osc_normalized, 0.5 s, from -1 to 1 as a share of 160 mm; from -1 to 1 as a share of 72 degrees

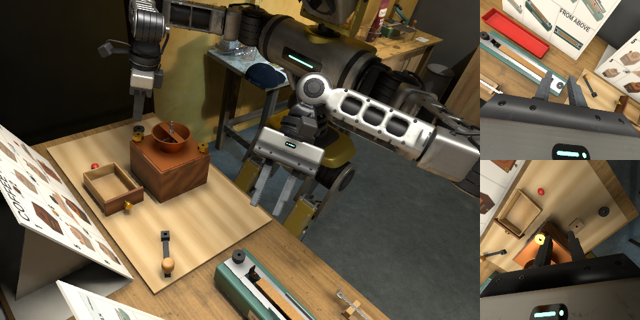R 439 -205 162, 9 -6 -99, -57 -82 -1, 30. L 462 225 216, 63 23 -74, 34 -94 1, 30. Base. Camera 854 452 643, -63 -49 -61, -70 70 16

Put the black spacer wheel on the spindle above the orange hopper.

[-0.288, -0.444, -0.309, -0.033, -0.158, 0.580, 0.01, 0.000, 0.000, 0.000, 0.000, 0.000, 0.000, 0.45, 0.000, 0.000, 0.000]
